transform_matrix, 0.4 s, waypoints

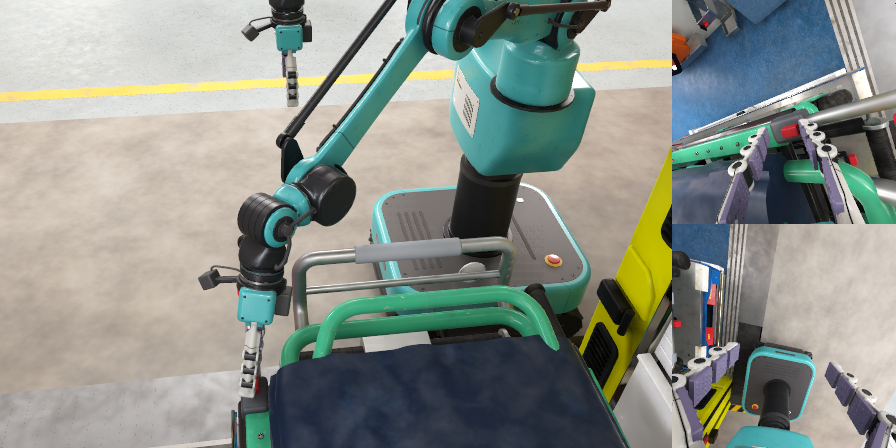R 526 66 766, 0 0 -100, 0 -100 0, 116. L 644 698 634, 17 33 -93, -15 -92 -36, 45. Camera 609 1317 1472, -11 -75 -65, -99 14 2
right matrix: 1.000 0.000 -0.002 0.526 0.000 -1.000 -0.002 0.066 -0.002 0.002 -1.000 0.766; gripper: 0.116
left matrix: 0.974 -0.149 0.171 0.644 -0.199 -0.922 0.332 0.698 0.108 -0.357 -0.928 0.634; gripper: 0.045

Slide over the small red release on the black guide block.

right matrix: 1.000 0.000 -0.001 0.526 0.000 -1.000 -0.001 0.066 -0.001 0.001 -1.000 0.766
left matrix: 0.974 -0.148 0.172 0.644 -0.199 -0.921 0.334 0.719 0.109 -0.360 -0.927 0.634; gripper: 0.044
